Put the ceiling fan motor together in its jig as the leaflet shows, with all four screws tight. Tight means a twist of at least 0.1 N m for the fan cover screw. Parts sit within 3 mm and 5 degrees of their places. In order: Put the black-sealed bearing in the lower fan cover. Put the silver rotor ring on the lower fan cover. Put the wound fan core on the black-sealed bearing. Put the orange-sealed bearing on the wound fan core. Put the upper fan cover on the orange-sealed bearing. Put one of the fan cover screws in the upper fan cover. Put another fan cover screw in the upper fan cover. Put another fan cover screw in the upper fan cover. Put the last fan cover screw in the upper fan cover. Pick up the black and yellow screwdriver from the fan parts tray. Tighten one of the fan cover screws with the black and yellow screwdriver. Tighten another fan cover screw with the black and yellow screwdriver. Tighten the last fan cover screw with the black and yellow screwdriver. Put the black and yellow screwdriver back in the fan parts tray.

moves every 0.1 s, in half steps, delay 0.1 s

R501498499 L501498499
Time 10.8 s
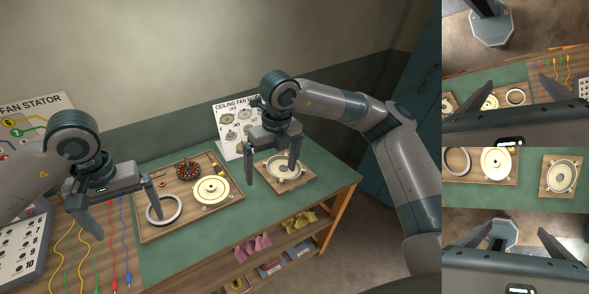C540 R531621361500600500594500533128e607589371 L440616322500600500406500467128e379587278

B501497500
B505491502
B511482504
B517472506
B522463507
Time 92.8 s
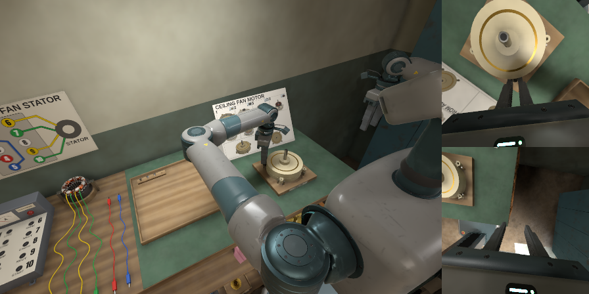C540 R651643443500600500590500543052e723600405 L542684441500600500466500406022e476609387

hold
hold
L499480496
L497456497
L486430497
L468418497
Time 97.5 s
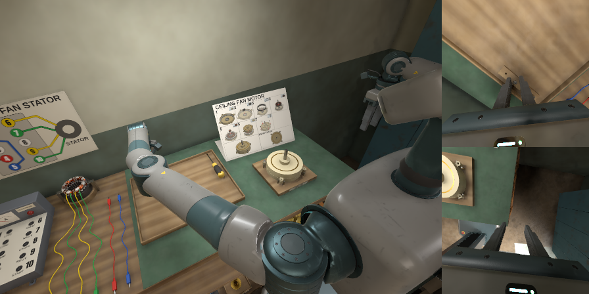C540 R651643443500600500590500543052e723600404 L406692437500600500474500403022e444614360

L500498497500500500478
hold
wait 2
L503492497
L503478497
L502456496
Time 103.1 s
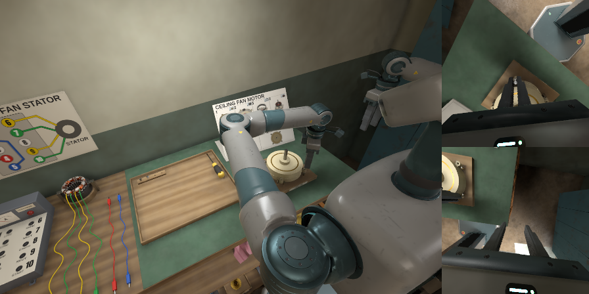C540 R651644443500600500590500543052e723601405 L587679425501600500466500406010e506605398

L499498499
L497500500501500501500
L494504500
L496508498
L497508497
L499508499
L499508499
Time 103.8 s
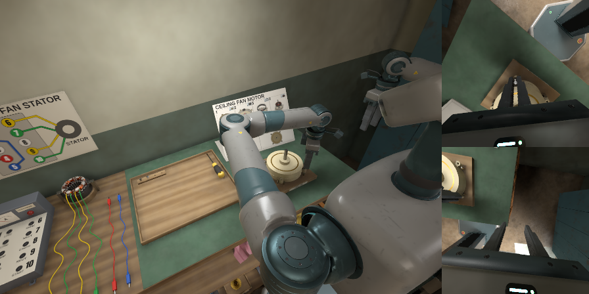C540 R651644443500600500590500543052e723601405 L587681425500600500466500406010e506606398

L499508499
L500508497
L500508497
L499508496
L499512496
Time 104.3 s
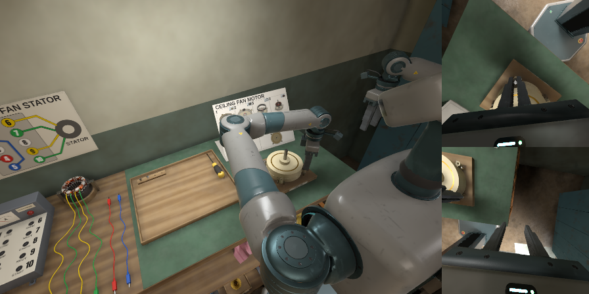C540 R651643443500600500590500543052e723601405 L587683425500600500467500406010e506607398

L499498499
hold
hold
hold
hold
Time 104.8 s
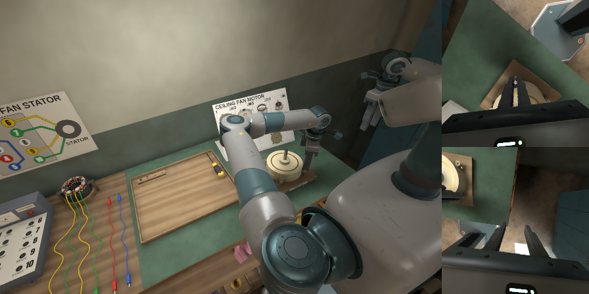C540 R651644443500600500590500543052e723601405 L587683425500600500466500406010e506607398

hold
L499500496
L499502496
L499504496
L499508496
L499510496
L499512496
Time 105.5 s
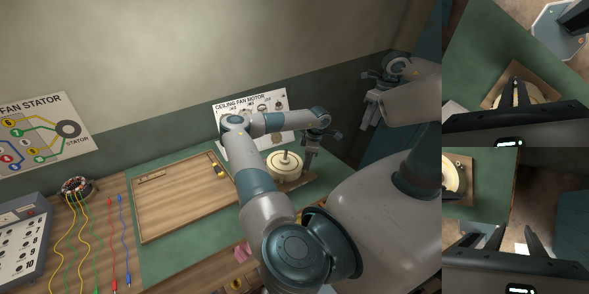C540 R651643443500600500590500543052e723601405 L587683425500600501466501406010e506607398

L499498499
hold
hold
hold
hold
hold
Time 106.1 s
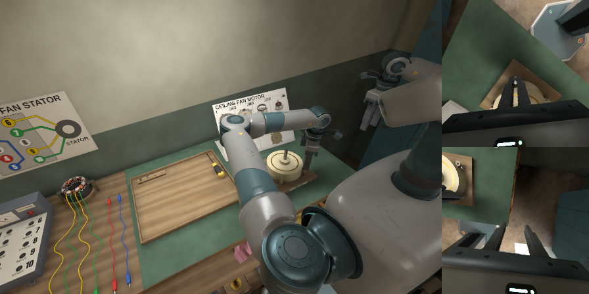C540 R651644443500600500590500543052e723601405 L587683425500600500466500406010e506607398

L499500496
hold
L499502496
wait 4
L499502499
hold
L502502496
